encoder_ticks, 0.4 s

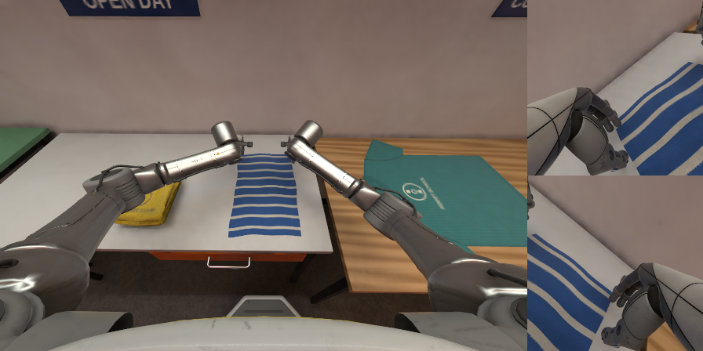R joints 42 25 -42 86 21 -74 46, 743 -132 908, -2 0 -100, 100 7 -2, 41, tips 14 22 134, 25 79 136, 7 80 135, -12 80 131. L joints 52 34 -63 88 29 -67 64, 742 112 908, -1 0 -100, -100 6 1, 39, tips 14 -24 134, 25 -79 135, 6 -79 136, -11 -80 132. Torso joints 806. Base. Head 0 50. Camera 133 0 1500, 64 0 -77, 0 -100 0
2529,2331,1566,3029,2288,1208,2574,41,14,22,134,25,79,136,7,80,135,-12,80,131,2644,2430,1334,3048,2381,1283,2776,39,14,-24,134,25,-79,135,6,-79,136,-11,-80,132,806,0,0,2048,2049,2618

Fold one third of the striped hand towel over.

2631,2244,1532,2739,2293,1353,2574,40,14,22,134,25,79,136,7,80,135,-12,80,131,2697,2322,1325,2778,2400,1399,2725,40,14,-23,134,25,-79,135,6,-78,136,-11,-80,132,806,0,0,2048,2049,2617
